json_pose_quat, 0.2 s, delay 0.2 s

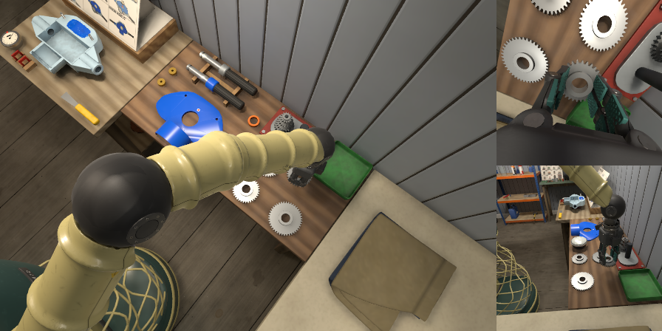R 853 -339 99, 0 0 -100, 97 25 0, 44. Camera 539 -383 1030, 24 19 -95, 63 -78 0
{"arm": {"position": [0.853, -0.339, 0.099], "rotation": [0.001, 0.613, 0.790, 0.001], "gripper": 0.044}}

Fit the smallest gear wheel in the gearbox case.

{"arm": {"position": [0.910, -0.304, 0.162], "rotation": [0.000, 0.609, 0.793, 0.001], "gripper": 0.034}}
